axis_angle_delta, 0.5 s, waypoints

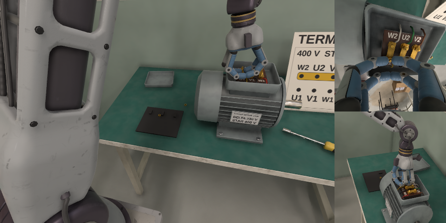R 787 -303 228, -10 -22 -97, 20 -96 19, 5, tips 19 -10 130, 18 11 131, -18 6 129, -18 -6 130. Base. Camera 275 -214 535, 70 24 -68, 25 -96 -7

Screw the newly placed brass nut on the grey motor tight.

position: 0.0 0.6 -0.1; rotation: 0.00 -0.01 -1.00 21.0; gripper: 0.0; thumb: 0.0 0.3 -0.1; index: 0.0 -0.6 -0.3; middle: 0.0 -0.3 -0.1; ring: 0.0 0.3 -0.2
base: 0.0 0.0 0.0
